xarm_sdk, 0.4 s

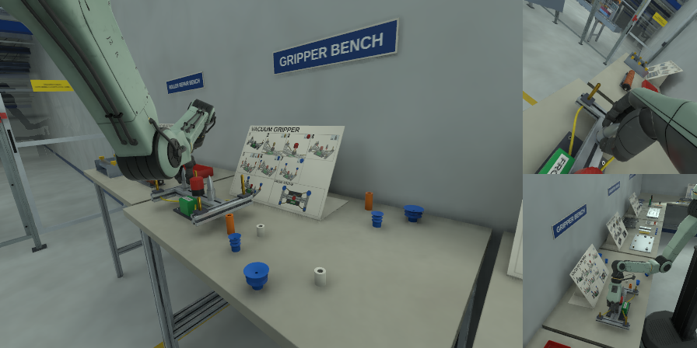R 638 231 953, 0 0 -100, 43 90 0, 18, tips 19 37 149, 31 75 150, 8 73 149, -13 50 69. Base. Camera -126 -319 1193, 92 31 -26, 30 -95 -7
arm.set_servo_cartesian([638.1, 231.4, 953.3, -179.9, -0.2, 154.3])
arm.set_gripper_position(131)
arm.move_thumb(19.0, 37.1, 148.5)
arm.move_index(30.9, 75.0, 149.8)
arm.move_middle(7.9, 72.9, 149.1)
arm.move_ring(-13.3, 50.3, 68.9)
base.move(0.0, 0.0, 0.0)

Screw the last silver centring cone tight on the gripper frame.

arm.set_servo_cartesian([639.0, 232.9, 953.8, -180.0, 0.1, 124.0])
arm.set_gripper_position(23)
arm.move_thumb(21.3, 50.3, 144.4)
arm.move_index(29.7, 69.6, 147.8)
arm.move_middle(7.9, 69.4, 147.6)
arm.move_ring(-13.3, 50.8, 67.8)
